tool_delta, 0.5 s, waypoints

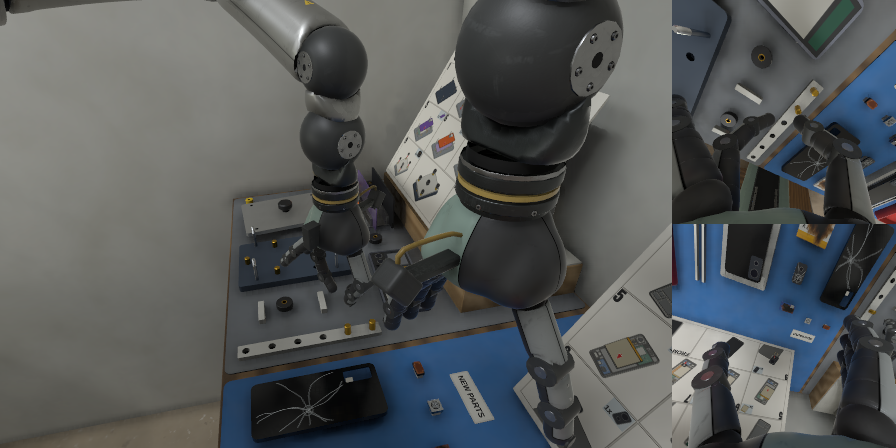R 100 271 225, 0 100 0, -57 0 82, 126, tips 0 -75 145, 23 74 147, 0 74 147, -23 74 147. L -13 392 451, 0 100 0, 68 0 -73, 21, tips 0 20 145, 23 -102 130, 0 -18 147, -23 -102 129. Base. Camera 464, -3 53 85, 100 5 0

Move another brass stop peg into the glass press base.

R500500500t500500500i500500500m500500500r500500500 L489522527500501525501t500500500i500500500m500500500r500500500 B500500500
